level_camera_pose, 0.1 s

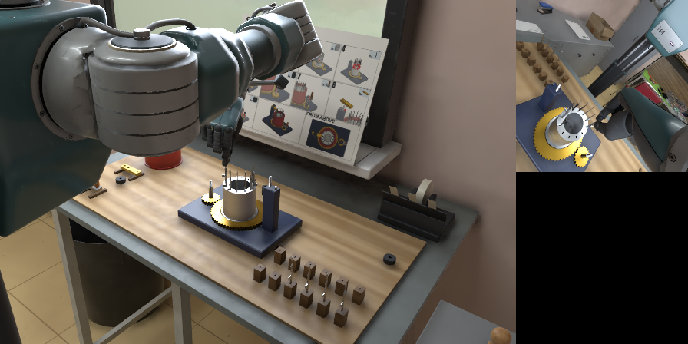R -54 463 901, -7 99 -11, -27 -12 -96, 0, tips 14 38 124, 17 52 126, 7 45 63, -10 43 56, -22 42 51. Base. Camera 636, 2 48 88, 100 -4 0
R486616475493599489473488404000t500500500i500500500m500500500r500500500l500500500 B500500500

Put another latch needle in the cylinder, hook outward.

R486615475493599489473488404000t501499499i500504500m500499501l501499501
